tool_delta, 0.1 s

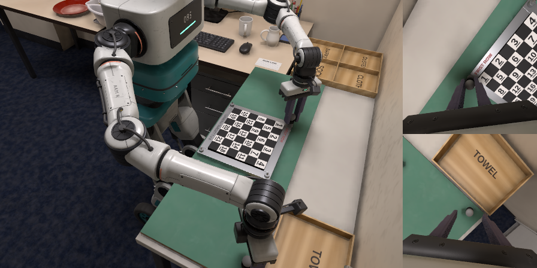R 112 714 272, 0 100 0, 14 0 -99, 76. L 331 733 783, 1 100 0, -95 1 -31, 26. Base. Camera 788, 0 72 69, 100 1 0

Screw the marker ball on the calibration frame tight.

R500500500 L500500500500501539496 B500500500
